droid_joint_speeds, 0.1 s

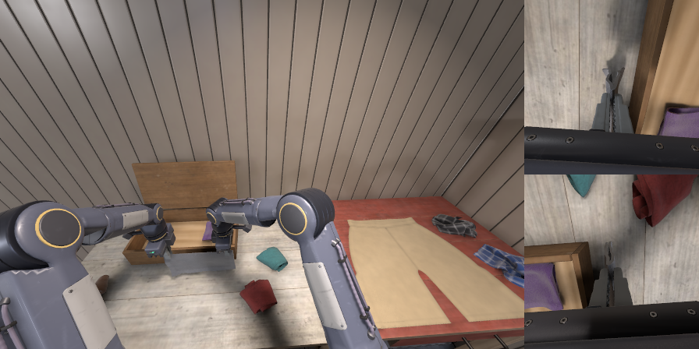R joints -34 59 5 76 -23 61 -39, 474 99 157, 0 0 -100, -100 0 0, 6. L joints 4 31 -12 96 -18 50 -93, 475 327 158, 0 0 -100, 100 0 0, 4. Torso joints 564. Base. Camera 63 -5 796, 83 -6 -56, -8 -100 0

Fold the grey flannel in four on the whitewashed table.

[-0.06, 0.05, -0.09, 0.17, -0.11, -0.30, 0.13, 0.94, 0.06, 0.04, 0.00, 0.17, -0.02, -0.36, 0.01, 0.99, 0.000, 0.000, 0.000, 0.00]
